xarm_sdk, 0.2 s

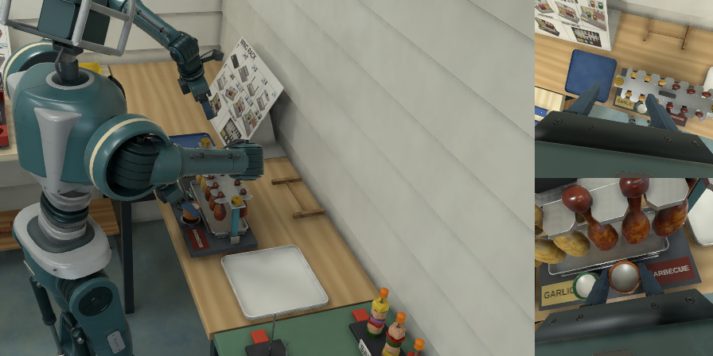R 347 -27 69, 57 -21 -79, -34 -94 0, 49. L 464 95 304, 39 6 -92, -28 -94 -18, 80. Base. Camera -539 -1258 1209, 57 60 -56, 77 -64 9
right.set_servo_cartesian([347.2, -26.6, 68.8, 179.9, -37.5, -19.9])
right.set_gripper_position(376)
left.set_servo_cartesian([463.6, 94.9, 304.0, -168.7, -20.7, -20.8])
left.set_gripper_position(619)
base.move(0.0, 0.0, 0.0)

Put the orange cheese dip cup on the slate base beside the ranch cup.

right.set_servo_cartesian([346.2, -26.5, 57.4, 180.4, -37.9, -20.2])
right.set_gripper_position(354)
left.set_servo_cartesian([463.9, 94.8, 303.9, -168.7, -20.7, -20.8])
